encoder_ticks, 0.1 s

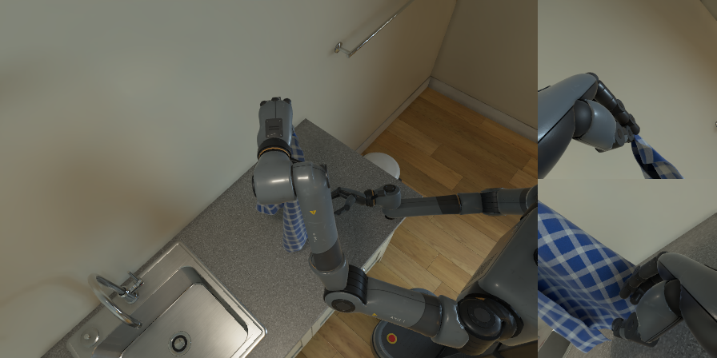R joints 19 20 -44 82 -38 3 150, 599 84 1035, 13 98 -16, 99 -14 0, 29, tips 17 25 123, 26 69 124, 6 72 124, -15 73 121. L joints 85 47 0 74 79 -79 -8, 657 205 1633, 50 -51 -70, -50 50 -71, 0, tips 13 -42 123, 23 -45 123, 6 -50 126, -13 -47 121. Torso joints 781. Camera 250 567 2276, 42 -30 -86, -71 -70 -11
2262,2273,1548,2976,1610,2079,3754,29,17,25,123,26,69,124,6,72,124,-15,73,121,3011,2584,2053,2890,2944,1155,1962,0,13,-42,123,23,-45,123,6,-50,126,-13,-47,121,781

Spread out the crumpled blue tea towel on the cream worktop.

2317,2288,1523,2917,1641,2146,3765,36,17,21,124,26,73,125,6,73,124,-15,73,121,3011,2585,2054,2890,2945,1154,1962,0,22,-75,106,22,-29,115,6,-37,119,-12,-47,121,781
